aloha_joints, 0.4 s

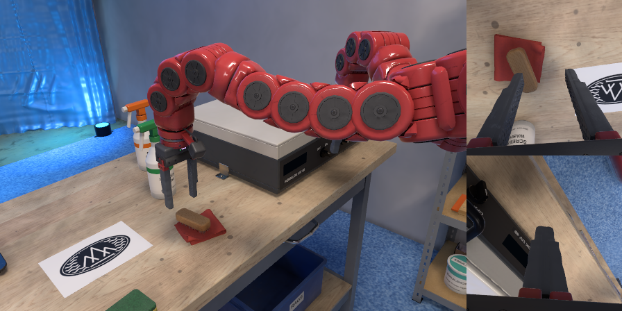R joints 13 10 -34 28 -76 -39 -86, 558 -168 136, 16 0 -99, -76 64 -12, 0. L joints -26 22 25 10 21 -36 -16, 689 247 131, 7 0 -100, 5 100 0, 52. Torso joints 839. Camera 121 629 553, 65 -62 -44, -71 -70 -5
[-0.452, 0.380, 0.431, 0.169, 0.368, -0.620, -0.283, 0.65, 0.225, 0.167, -0.593, 0.493, -1.318, -0.684, -1.501, 0.00, 0.839]

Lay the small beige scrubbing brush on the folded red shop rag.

[-0.450, 0.394, 0.429, 0.157, 0.329, -0.624, -0.327, 0.65, 0.224, 0.168, -0.593, 0.493, -1.319, -0.684, -1.503, 0.00, 0.838]
